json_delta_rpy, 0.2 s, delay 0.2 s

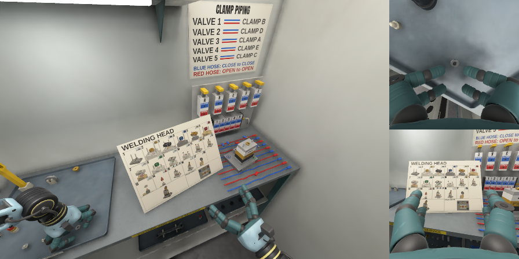R 356 -64 1012, 76 64 7, 64 -77 0, 112, tips 19 -66 131, 19 66 131, -19 66 131, -19 -66 131. L 229 463 864, -1 -1 -100, 93 -37 -1, 26, tips 19 21 109, 19 -21 109, -19 -21 109, -19 21 109. Base. Camera 135 15 1471, 77 12 -62, 16 -99 0

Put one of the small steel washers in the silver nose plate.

{"left": {"position": {"x": -0.7, "y": -0.1, "z": -4.3}}}
